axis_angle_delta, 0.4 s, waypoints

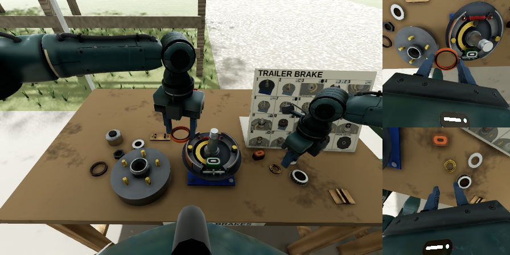R 414 -300 906, 0 0 -100, 53 -85 0, 35. L 440 29 1006, -1 0 -100, -27 -96 0, 56. Base. Head 0 44. Camera 111 0 1337, 72 0 -70, 0 -100 0

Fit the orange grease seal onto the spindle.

right position: 0.0 -6.9 -4.0; rotation: -0.01 0.00 -1.00 16.9
left position: 2.4 -9.7 0.9; rotation: -0.67 -0.73 -0.16 0.3; gripper: 4.8
base: 0.0 0.0 0.0
